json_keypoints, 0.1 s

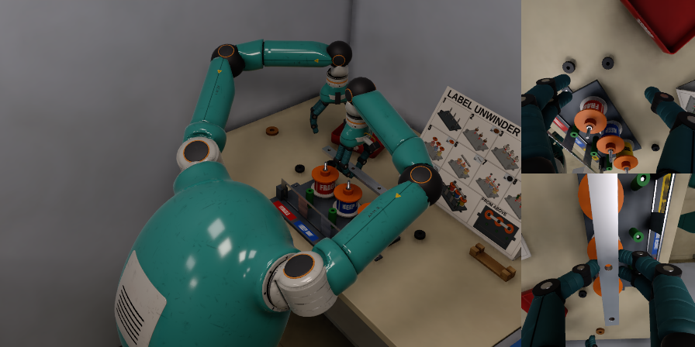R 447 91 1030, 0 1 -100, -100 -5 0, 17, tips 0 -17 144, 12 17 146, -12 17 146. L 541 305 1004, 0 1 -100, 87 -49 -1, 91, tips 0 55 145, 12 -53 146, -12 -54 146. Base. Camera -437 -959 2104, 39 68 -63, 86 -51 -2
{"right": {"points": [447.0, 89.2, 1149.7, 465.6, 91.5, 1029.7, 428.7, 89.6, 1029.7], "thumb": [0.0, -17.2, 143.7], "index": [11.5, 16.9, 146.0], "middle": [-11.5, 17.1, 145.8]}, "left": {"points": [541.3, 304.0, 1124.4, 589.6, 278.0, 1004.1, 492.4, 332.1, 1004.8], "thumb": [0.0, 54.8, 145.2], "index": [11.5, -53.4, 146.5], "middle": [-11.5, -53.6, 146.5]}, "base": [0.0, 0.0, 0.000]}

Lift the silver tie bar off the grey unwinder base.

{"right": {"points": [436.4, 46.5, 1149.7, 447.7, 48.4, 1029.7, 425.5, 47.3, 1029.7], "thumb": [0.0, 16.9, 123.7], "index": [11.5, -14.0, 130.3], "middle": [-11.5, -12.9, 130.8]}, "left": {"points": [527.5, 272.4, 1123.4, 576.0, 246.5, 1003.1, 478.6, 300.7, 1003.8], "thumb": [0.0, 55.0, 144.9], "index": [11.5, -53.7, 146.4], "middle": [-11.5, -53.7, 146.3]}, "base": [0.1, 0.0, 0.000]}
